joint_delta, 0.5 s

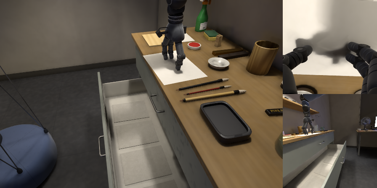R joints 81 12 -96 27 -76 3 12, 1054 -251 486, 4 2 -100, -6 100 1, 81, tips 0 -53 176, 15 50 177, -15 50 178. Torso joints 793. Camera 738 -970 890, 17 77 -61, 97 -23 -2

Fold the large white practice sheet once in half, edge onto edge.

R506498454510495541520499t500501501i500501501m500500500
